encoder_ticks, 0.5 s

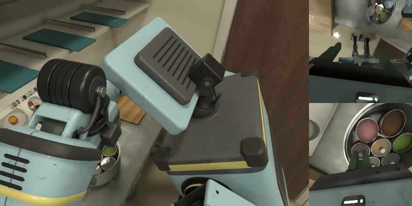R joints 127 -6 -94 68 98 -88 108, 511 101 921, 0 0 -100, -57 -82 0, 13. L joints 144 50 -53 115 -43 115 -93, 308 218 1206, 0 -21 -98, -2 -98 21, 110. Torso joints 364. Base. Camera 129 464 1582, 22 -75 -63, -95 -31 4
3496,1978,978,2823,3166,1045,3281,13,3684,2616,1446,3362,1557,3360,986,110,364,0,0,2048

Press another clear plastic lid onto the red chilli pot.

3504,1978,986,2821,3170,1036,3280,7,3684,2616,1446,3362,1557,3360,987,110,364,0,0,2048
